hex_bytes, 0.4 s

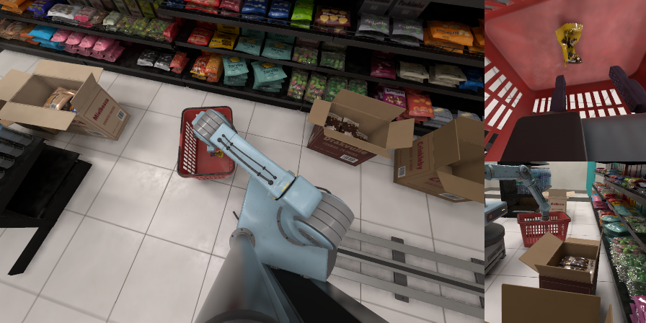R -181 901 460, 0 100 1, 6 1 -100, 61. Base. Camera 1021, 0 93 36, 100 0 0

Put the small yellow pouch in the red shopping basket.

8017F53B58017F97F61D9800800800
